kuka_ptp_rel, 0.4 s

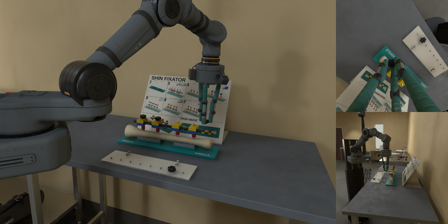R joints 22 -38 43 70 -21 80 -138, 635 73 1009, -1 3 -100, -76 -65 -1, 24. Torso joints 799. Base. Camera 109 -679 1273, 43 87 -26, 90 -44 2

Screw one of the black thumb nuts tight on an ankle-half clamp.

PTP_REL {A1 -5.29, A2 -4.15, A3 0.09, A4 -0.36, A5 0.78, A6 0.90, A7 -21.70}
GRIP(14.1)
